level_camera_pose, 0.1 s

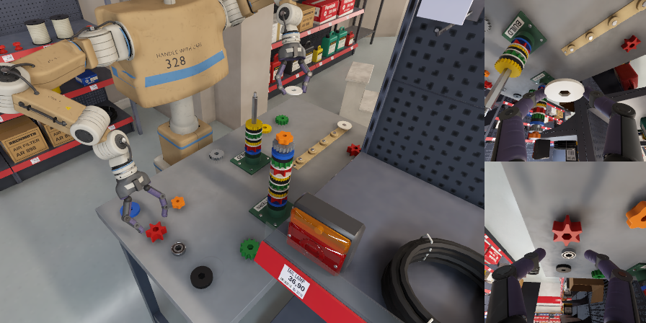R -248 687 556, 36 87 -34, 68 0 73, 60, tips 0 -39 146, 0 38 147. L 179 487 955, 10 87 -49, 98 1 22, 54, tips 0 35 146, 0 -36 147. Base. Camera 754, 0 65 76, 100 -1 0
R438672389536587466568500573060t500500500i500500500 L545622489510587451598501522054t500500500i500500500 B500500500

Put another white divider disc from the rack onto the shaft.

R438672389537587466568500573060i500500499 L537615484511587452597501524039t500491499i500514498
